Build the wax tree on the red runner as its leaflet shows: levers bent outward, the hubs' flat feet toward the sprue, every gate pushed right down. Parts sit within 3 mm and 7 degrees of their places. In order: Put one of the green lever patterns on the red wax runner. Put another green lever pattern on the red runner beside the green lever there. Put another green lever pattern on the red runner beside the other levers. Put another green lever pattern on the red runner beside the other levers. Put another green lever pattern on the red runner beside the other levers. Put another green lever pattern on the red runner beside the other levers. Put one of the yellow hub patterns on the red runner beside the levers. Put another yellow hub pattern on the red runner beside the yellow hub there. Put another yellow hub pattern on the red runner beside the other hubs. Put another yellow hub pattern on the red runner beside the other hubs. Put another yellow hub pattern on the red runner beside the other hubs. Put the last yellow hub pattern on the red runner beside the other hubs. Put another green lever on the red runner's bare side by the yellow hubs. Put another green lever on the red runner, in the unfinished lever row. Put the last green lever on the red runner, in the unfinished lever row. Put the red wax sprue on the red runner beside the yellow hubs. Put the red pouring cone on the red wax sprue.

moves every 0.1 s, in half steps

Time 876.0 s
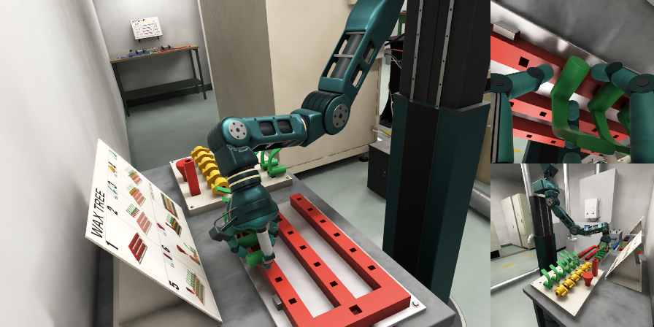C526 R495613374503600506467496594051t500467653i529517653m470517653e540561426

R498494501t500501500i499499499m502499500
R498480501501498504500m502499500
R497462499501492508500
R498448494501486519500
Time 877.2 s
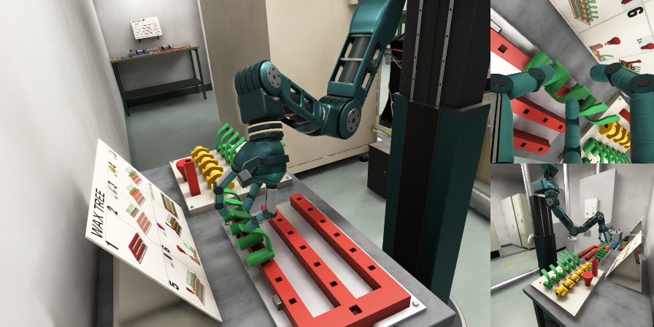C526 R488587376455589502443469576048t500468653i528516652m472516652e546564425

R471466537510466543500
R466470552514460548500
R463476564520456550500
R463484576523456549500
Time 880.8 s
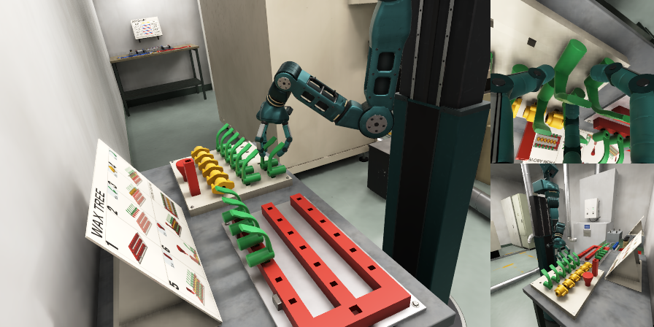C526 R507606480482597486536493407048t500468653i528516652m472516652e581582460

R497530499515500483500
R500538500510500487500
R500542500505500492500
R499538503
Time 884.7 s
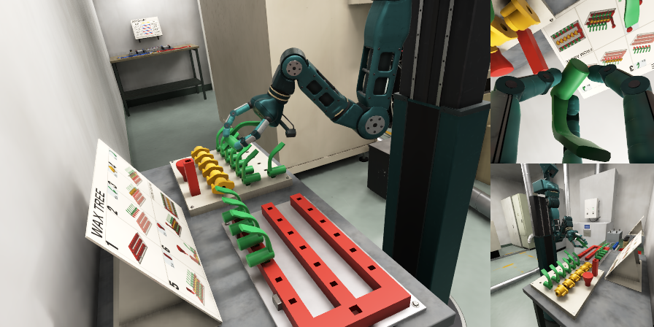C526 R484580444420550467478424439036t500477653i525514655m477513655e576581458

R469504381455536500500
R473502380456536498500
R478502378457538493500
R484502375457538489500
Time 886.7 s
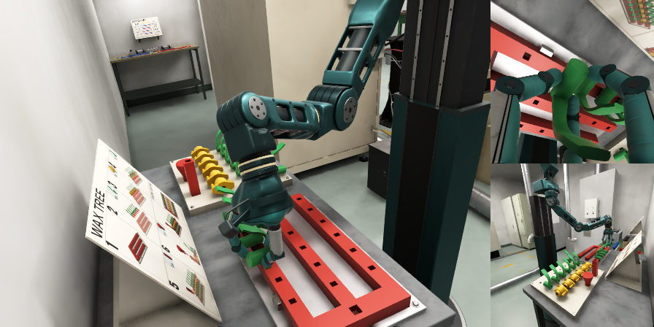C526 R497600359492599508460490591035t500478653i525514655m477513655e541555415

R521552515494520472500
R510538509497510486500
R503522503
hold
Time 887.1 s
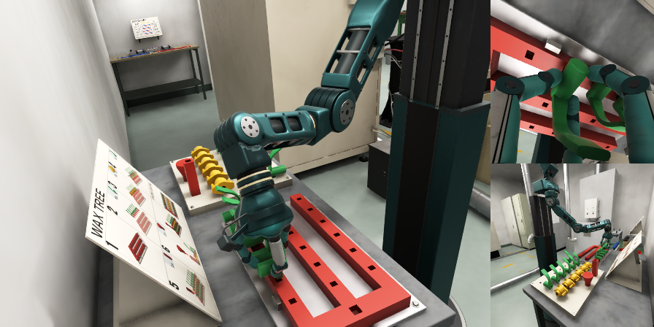C526 R500607361502600506466495594035t500478653i525514655m477513655e541557418

hold
hold
R498500501501500502500
R500502500503498503500
R499506498505498502500
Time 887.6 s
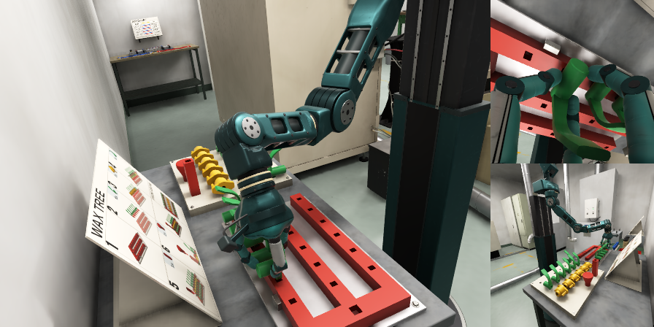C526 R499608361501600507465493594035t500478653i525514655m477513655e541557418

R499508498
R500510500
R501512502
R501512502
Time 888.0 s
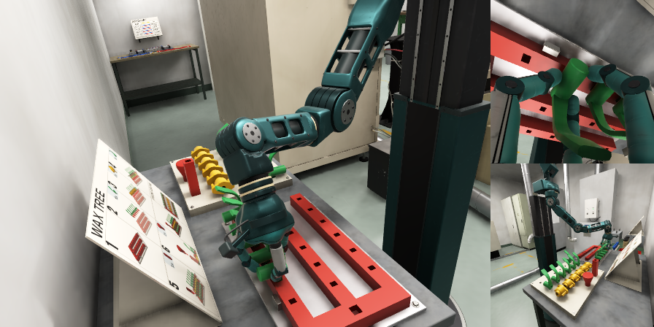C526 R499610361501600508465492593035t500478653i525514655m477513655e541557418

R500512500
R500512500
R500512500
R500508500
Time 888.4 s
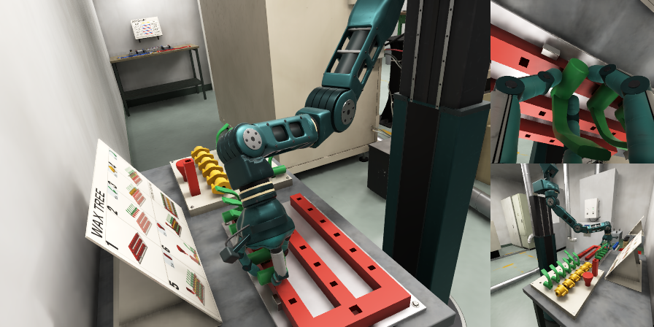C526 R499612361501600508465492593035t500478653i525514655m477513654e541557418

hold
hold
Rt500510496i496498499m504498499
Rt500502500i499500500m501500500
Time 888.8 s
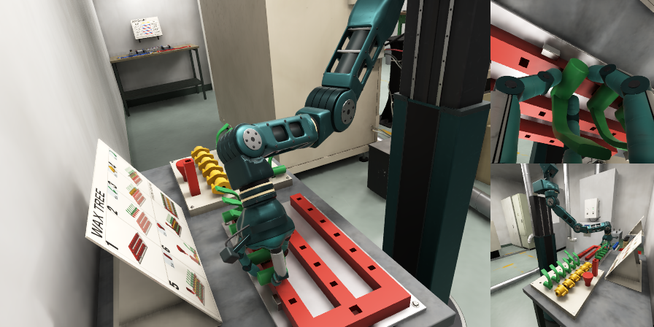C526 R499612361501600508465492593036t500477653i525514655m477513654e541557418

R499502503t500499500i501500500m499500500
Rt500499500i502501500m498501500
Rt500499499i502501500m498501500
Rt500498500i503502500m497502500
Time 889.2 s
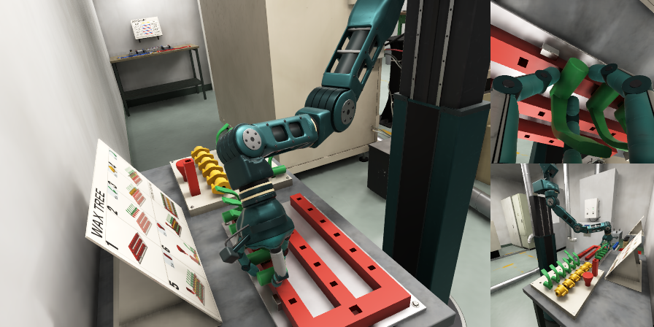C526 R499612361501600508465492593040t500474654i526515655m475514654e541557418

Rt500493499i505503499m494503499
Rt500491499i504502498m494503498
Rt500494499i501500498m498501499
Rt500499499m500500499
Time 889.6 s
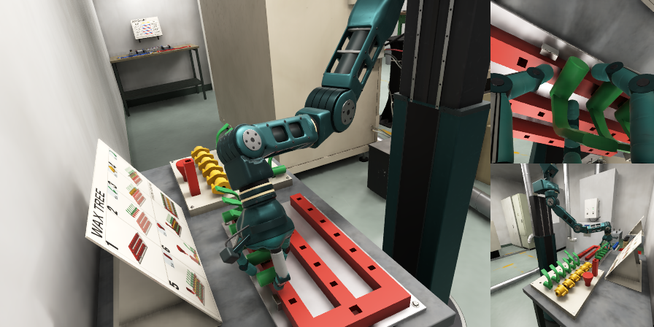C526 R499612361501600508465492593051t500466653i529517653m471517653e541557418

R500492500i498499499m502499500
R498478501500496504500
R496460500500490511500t500501500
R496442495502480521500
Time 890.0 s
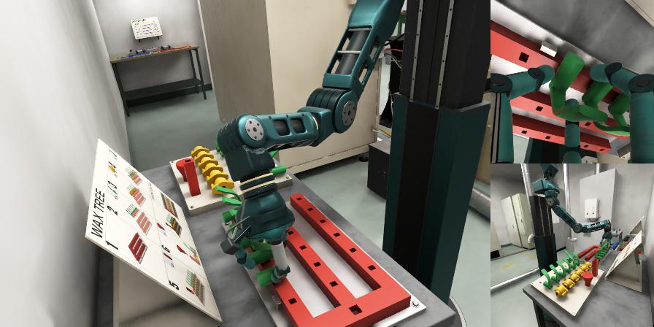C526 R498607361495600508461491592048t500468652i528516653m472516653e542557418

R498436494503474529500
R497438497504470533500
R498450501505472530500
R497460503506474528500
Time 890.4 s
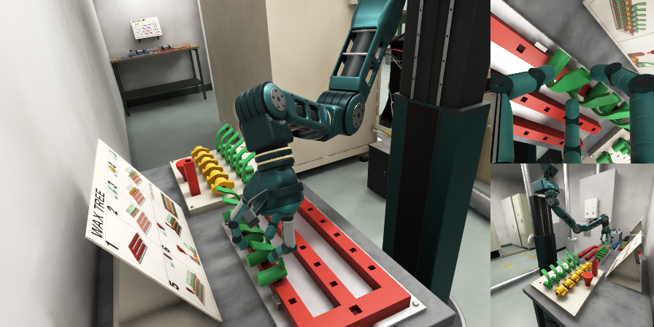C526 R497595361472596507447478582048t500468652i528516653m472516653e545559416

R498468507506476526500
R497472510506476526500
R496472517508472531500
R495472526511464539500
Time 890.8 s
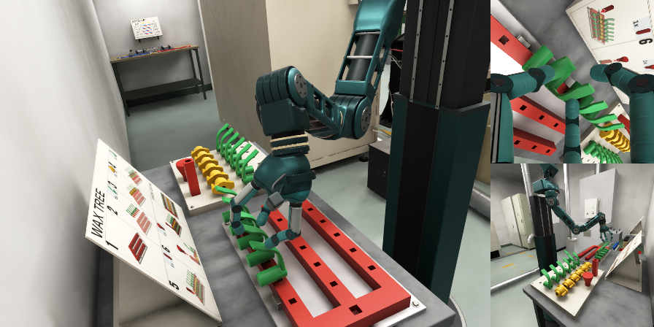C526 R496588363451587504438462569048t500468652i528516653m472516653e550562417

R492476540515458544500
R490482551517454545500
R487488561520452546500
R484494569524450544500
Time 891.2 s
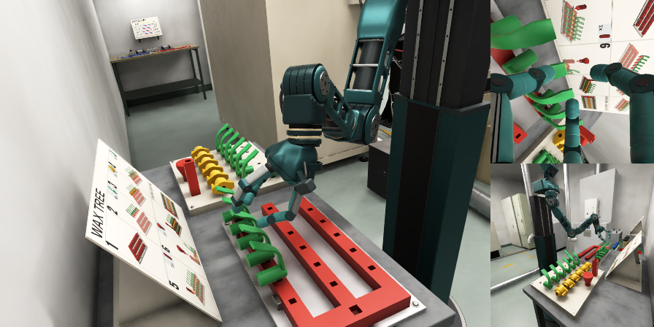C526 R493584374426567492436435541048t500468652i528516653m472516653e558570426

R485498577527450543500
R484498581530450540500
R486498585535452536500
R487498589538452532500
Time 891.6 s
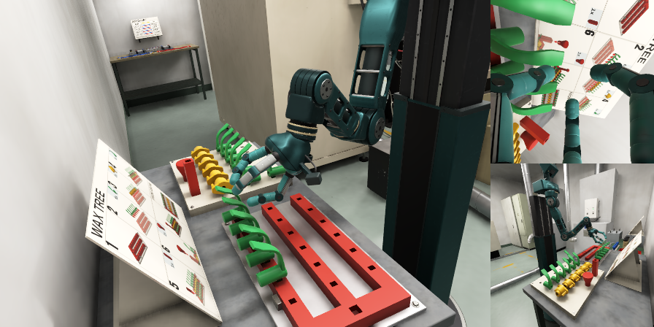C526 R490583390416549477449414503048t500468652i528516653m472516653e566577440

R490500592541452527500
R491498594544452524500
R494498595547452521500
R498498595547454516500
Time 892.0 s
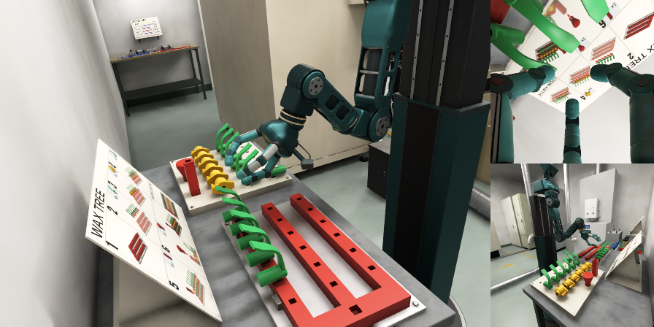C526 R488583410419546462469413461048t500468652i528516653m472516653e574581451

R503498595549456511500
R505496595550456508500
R508498593552456506500
R512498592553456503500
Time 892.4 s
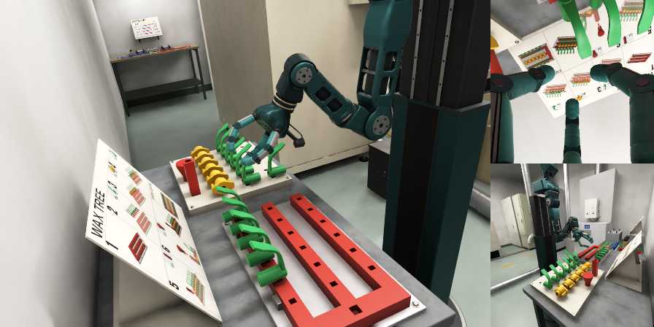C526 R490583429430556456492432427048t500468652i528516653m472516653e577581456

R520500591553458499500
R528502590554458494500
R536508587553458488500
R546516585551460482500
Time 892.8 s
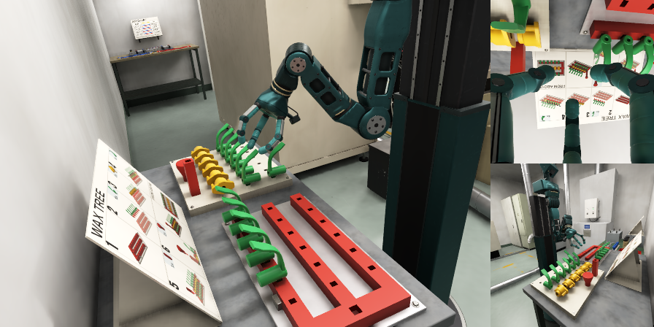C526 R497584448447575461514463408048t500468652i528516653m472516653e576581458

R551530581547462477500
R548550574543464473500
R542564563534470472500
R536572548524476474500
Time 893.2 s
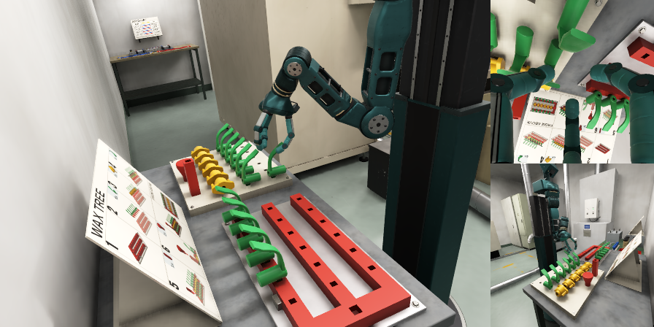C526 R507595463471592474532484407048t500468652i528516653m472516653e580582459

R529566532515484479500
R522550517509490484500
R514530508505494492500
R505512502503498497500
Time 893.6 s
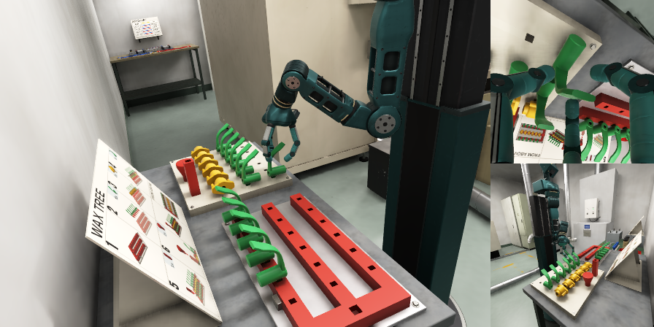C526 R512605467482596478537486408048t500468652i528516653m472516653e584582459

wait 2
R500500500
hold
R500502500505500496500
R499504498510500492500
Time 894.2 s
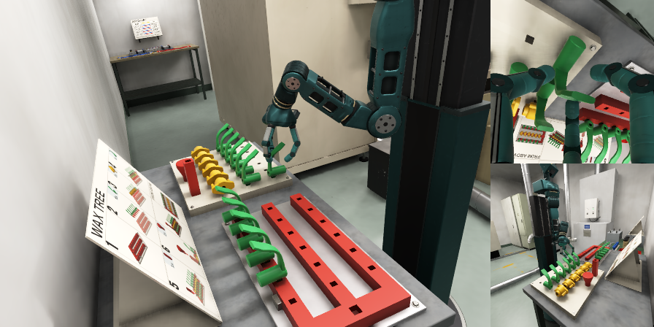C526 R512605467482596478537486408048t500468652i528516653m472516653e584582459

R499510498516500487500
R499518498520500486500
R497530499516500487500
R497538499513500489500
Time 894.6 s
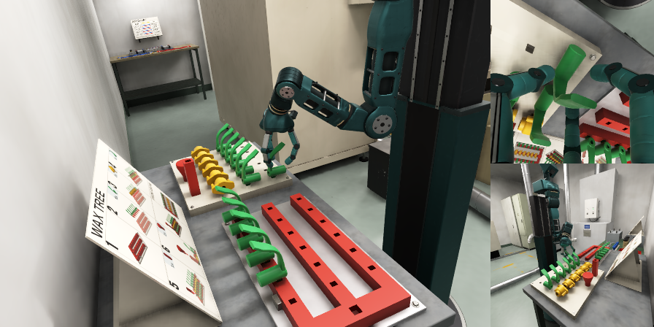C526 R512608467492599491536494407048t500468652i528516653m472516653e581582459

R498542501
R499536503
R501524502500502500500
hold
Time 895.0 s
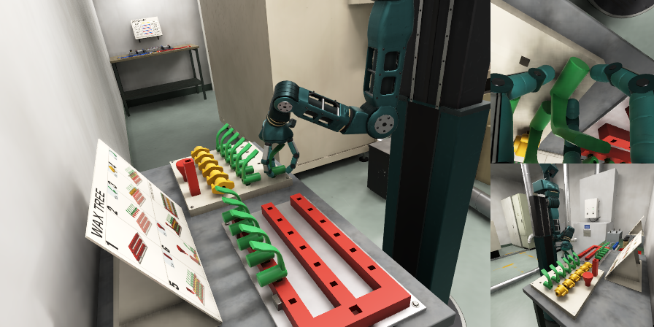C526 R512616467495600494535496407048t500468652i528516653m472516653e582582459

hold
hold
Rt500506501i496498501m505497500
hold
Rt500507501i496497501
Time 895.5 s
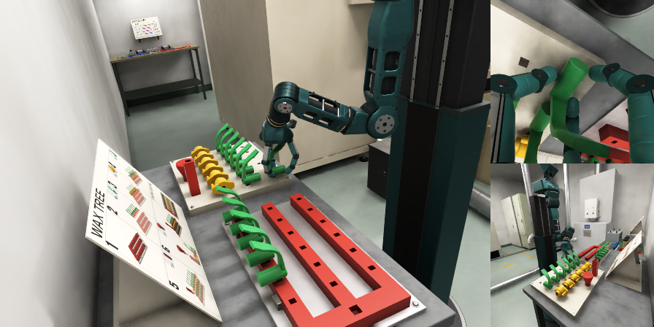C526 R512616467494600494535496406041t500473653i526515653m475514653e582582459

Rt500508500i494497500m505497500
Rt500509499i494496499m505497500
Rt500510498i493496498m505497500
Rt500513496i493496498m506497500
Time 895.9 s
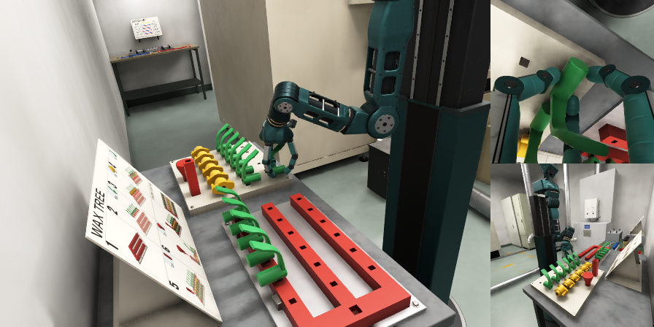C526 R512616467494600494535496406036t500476654i524514654m477514654e582582459

Rt500515494
Rt500517493
Rm506496498
hold
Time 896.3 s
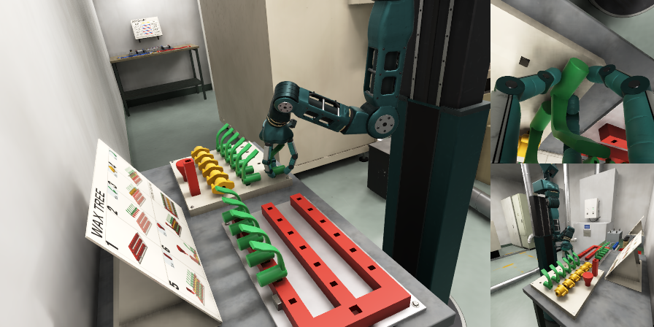C526 R512615467494600494535496406035t500477654i524514654m477513655e582582459

hold
R500490500
R500478500
R500468500
R501462502
